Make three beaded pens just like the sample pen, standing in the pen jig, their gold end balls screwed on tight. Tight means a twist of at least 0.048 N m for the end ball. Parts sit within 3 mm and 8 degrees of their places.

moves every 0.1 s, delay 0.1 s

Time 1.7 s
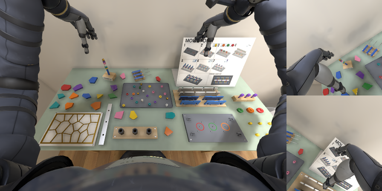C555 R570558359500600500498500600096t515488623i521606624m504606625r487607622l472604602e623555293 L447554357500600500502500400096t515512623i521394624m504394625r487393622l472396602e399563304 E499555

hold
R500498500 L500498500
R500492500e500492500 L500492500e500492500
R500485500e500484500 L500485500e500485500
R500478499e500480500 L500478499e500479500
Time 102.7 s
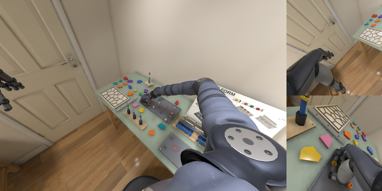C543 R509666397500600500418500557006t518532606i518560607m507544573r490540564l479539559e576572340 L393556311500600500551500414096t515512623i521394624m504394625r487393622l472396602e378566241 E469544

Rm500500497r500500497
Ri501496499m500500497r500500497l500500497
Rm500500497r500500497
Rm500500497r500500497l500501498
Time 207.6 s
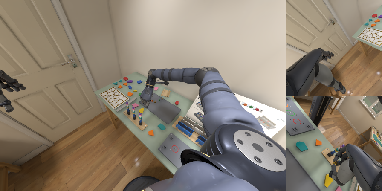C543 R508632367500600500465500406003t518534606i519558608m506545565r490542558l479541553e566560345 L393558311500600500551500414096t515512623i521394624m504394625r487393622l472396602e378567241 E469544

R450484505501481500500
R450486505501482500500e434496502
R450487505500482500500
R456491504500483500500
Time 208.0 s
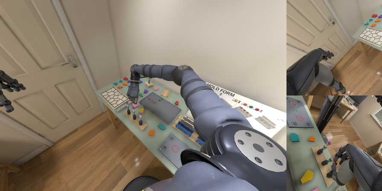C543 R486626369500600500492500400003t518534606i519558608m506545565r490542558l479541553e538559346 L393558311500600500551500414096t515512623i521394624m504394625r487393622l472396602e378567241 E469544

R466497503501487499500
R479500502501492499500
hold
hold
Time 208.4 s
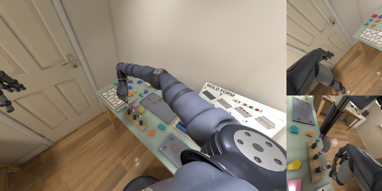C543 R474624370501600500509499400003t518534606i519558608m506545565r490542558l479541553e520562341 L394558311500600500551500414096t515512623i521394624m504394625r487393622l472396602e379567241 E469544

hold
hold
R499500500
R499501500
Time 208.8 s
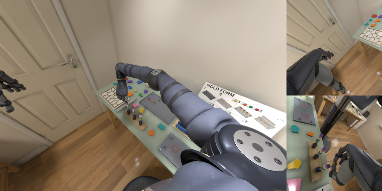C543 R474625371501600500509500400003t518534606i519558608m506545565r490542558l479541553e520562341 L393558311500600500551500414096t515512623i521394624m504394625r487393622l472396602e378567241 E469544

R500505500
R500509500
R500511499
R500511499
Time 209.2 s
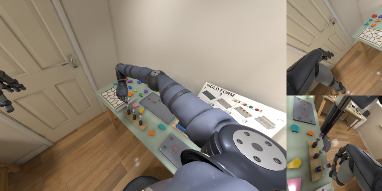C543 R473628370501600500508500400003t518534606i519558608m506545565r490542558l479541553e519564340 L393558311500600500551500414096t515512623i521394624m504394625r487393622l472396602e378567241 E469544

R500510500
R500507500
R500504500
R501502500500503501500
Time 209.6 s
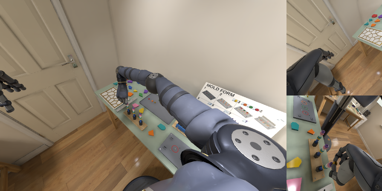C543 R474631370501600500508500400003t518534606i519558608m506545565r490542558l479541553e518566340 L394558311500600500551500414096t515512623i521394624m504394625r487393622l472396602e378567241 E469544

R501501500500522501500
R501500501501542500500e552494519
R501500501500551500500
R501500501500554501500e565492512
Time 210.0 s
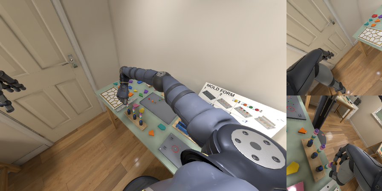C543 R474631371501600501469501405003t517534606i519558608m506545565r490542558l479541553e536564345 L394558311500600500551500414096t515512623i521394624m504394625r487393622l472396602e378567241 E469544

R501500501500554501500
R501500500500554501500e558488501
R500500500500551501500e546481498
R500500500500548502500
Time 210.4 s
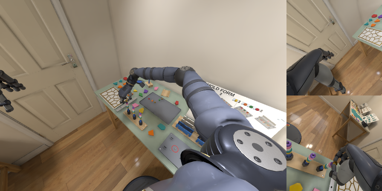C543 R474631371502600500407502463003t517534606i519558608m506545565r490542558l479541553e559558346 L393558311500600500551500414096t515512623i521394624m504394625r487393622l472396602e378567241 E469544

R501500500500541502500
R501500500500531501500e508474498
R500500500500525500500
R499500500500524500500
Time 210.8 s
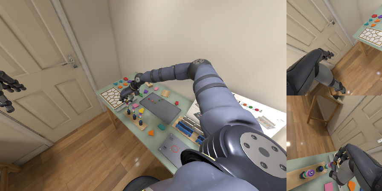C543 R474631371500600500400500508003t517534606i519558608m506545565r490542558l479541553e563547345 L393558311500600500551500414096t515512623i521394624m504394625r487393622l472396602e378567241 E469544

R500500500500523500500
R501500500500520500500e478465496
R501500500500517500500
R500500499499516500500e493494499
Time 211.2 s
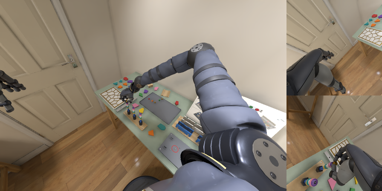C543 R474631371500600500408500538003t517534606i519558608m506545565r490542558l479541553e556533344 L394558311500600500551500414096t515512623i521394624m504394625r487393622l472396602e378567241 E469544

R500500500499516500500
R501500501500516500500e515519503
R501500501501516500500e514521503
R500500500500522500500e512526503
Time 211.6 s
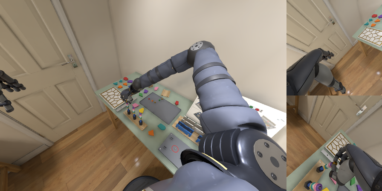C543 R474631371500600500419500558003t517534606i519558608m506545565r490542558l479541553e560539344 L393558311500600500551500414096t515512623i521394624m504394625r487393622l472396602e378567241 E469544

R500500500500536500500
R501500500500547500500
R500500499501552500500
R500500499500553500500
